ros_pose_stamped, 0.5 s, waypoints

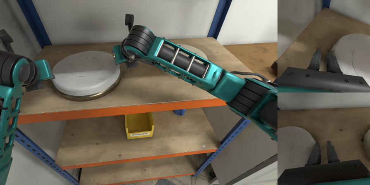R 595 -5 47, 74 20 -64, 27 -96 1, 22. L 519 259 47, 74 21 -64, 28 -96 0, 22. Camera 121 -9 333, 71 -8 -70, -11 -99 0
right_pose: {position: {x: 0.5945, y: -0.0045, z: 0.0471}, orientation: {x: -0.897, y: -0.125, z: -0.420, w: 0.054}}
right_gripper: {position: 0.0219}
left_pose: {position: {x: 0.5190, y: 0.2588, z: 0.0469}, orientation: {x: -0.897, y: -0.127, z: -0.419, w: 0.060}}
left_gripper: {position: 0.0224}

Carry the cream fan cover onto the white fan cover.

right_pose: {position: {x: 0.5987, y: -0.0610, z: 0.0933}, orientation: {x: -0.901, y: -0.099, z: -0.419, w: 0.047}}
right_gripper: {position: 0.0238}
left_pose: {position: {x: 0.5296, y: 0.2406, z: 0.0933}, orientation: {x: -0.900, y: -0.102, z: -0.422, w: 0.046}}
left_gripper: {position: 0.0243}
